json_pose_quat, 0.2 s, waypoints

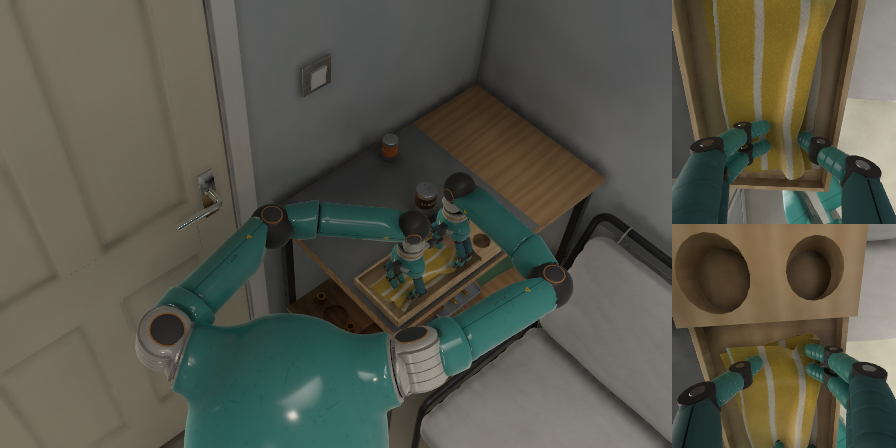R 501 -333 30, -1 -1 -100, -74 -68 2, 46, tips 0 -32 145, 12 31 146, -12 32 146. L 392 -228 29, 1 1 -100, -74 -68 -1, 28, tips 0 23 145, 12 -23 146, -12 -22 146. Base. Camera -665 -126 1604, 62 4 -79, 6 -100 1
{"right": {"position": [0.501, -0.333, 0.030], "rotation": [0.008, 0.916, -0.402, -0.003], "gripper": 0.046, "thumb": [0.000, -0.032, 0.145], "index": [0.012, 0.031, 0.146], "middle": [-0.012, 0.032, 0.146]}, "left": {"position": [0.392, -0.228, 0.029], "rotation": [0.005, -0.916, 0.402, -0.004], "gripper": 0.028, "thumb": [0.000, 0.023, 0.145], "index": [0.012, -0.023, 0.146], "middle": [-0.012, -0.022, 0.146]}, "base": [0.000, 0.000, 0.000]}

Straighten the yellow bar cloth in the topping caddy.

{"right": {"position": [0.498, -0.336, 0.026], "rotation": [0.011, 0.916, -0.402, -0.006], "gripper": 0.026, "thumb": [0.000, -0.020, 0.143], "index": [0.012, 0.022, 0.145], "middle": [-0.012, 0.024, 0.145]}, "left": {"position": [0.392, -0.228, 0.027], "rotation": [0.006, -0.916, 0.402, -0.004], "gripper": 0.030, "thumb": [0.000, 0.024, 0.145]}}
